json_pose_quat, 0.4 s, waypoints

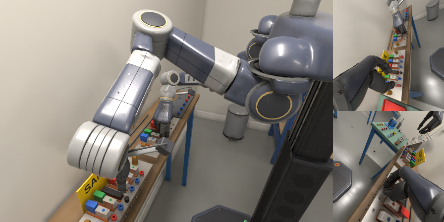R 399 10 41, 0 0 -100, -14 99 0, 6, tips 16 36 124, 24 56 125, 5 58 125, -10 43 56, -22 42 51. L 368 395 179, 0 0 -100, -57 82 0, 27, tips 15 -26 124, 24 -67 125, 6 -67 125, -10 -40 66, -21 -39 59. Base. Camera 156 661 581, 30 -80 -52, -93 -36 2
{"right": {"position": [0.399, 0.010, 0.041], "rotation": [0.000, -0.071, 0.997, 0.001], "gripper": 0.006, "thumb": [0.016, 0.036, 0.124], "index": [0.024, 0.056, 0.125], "middle": [0.005, 0.058, 0.125], "ring": [-0.010, 0.043, 0.056], "little": [-0.022, 0.042, 0.051]}, "left": {"position": [0.368, 0.395, 0.179], "rotation": [0.002, 0.301, -0.954, 0.001], "gripper": 0.027, "thumb": [0.015, -0.026, 0.124], "index": [0.024, -0.067, 0.125], "middle": [0.006, -0.067, 0.125], "ring": [-0.010, -0.040, 0.066], "little": [-0.021, -0.039, 0.059]}, "base": [0.000, 0.000, 0.000]}

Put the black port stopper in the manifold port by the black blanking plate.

{"right": {"position": [0.399, 0.010, 0.039], "rotation": [0.001, -0.071, 0.997, 0.001], "gripper": 0.000, "thumb": [0.016, 0.050, 0.119], "index": [0.022, 0.049, 0.123], "middle": [0.006, 0.052, 0.123], "ring": [-0.010, 0.044, 0.056], "little": [-0.021, 0.042, 0.051]}, "left": {"position": [0.368, 0.394, 0.180], "gripper": 0.028, "ring": [-0.010, -0.040, 0.065]}}
